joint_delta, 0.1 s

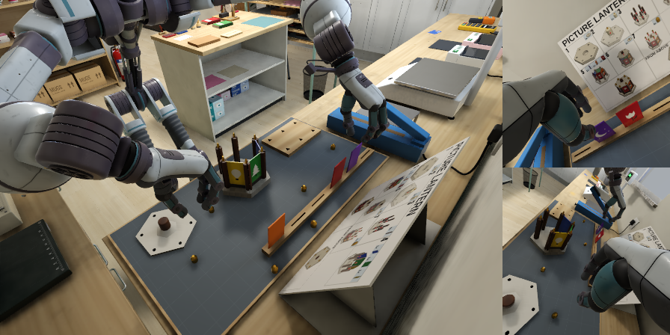R joints 93 48 -52 81 100 -84 -54, 793 -285 196, 0 0 -100, 16 99 0, 26, tips 21 34 154, 30 81 155, 6 81 154. L joints 124 44 -107 91 59 -51 61, 898 205 160, 8 -1 -100, -100 3 -8, 27, tips 22 -34 153, 30 -81 154, 6 -81 154. Torso joints 433. Base. Camera 1161 -437 610, -57 49 -66, 70 71 -7

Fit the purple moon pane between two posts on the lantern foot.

R507501500502502498504499t500500500i500500500m500500500 L488490489495459504549500t500500500i500500500m500500500 T495 B500500500
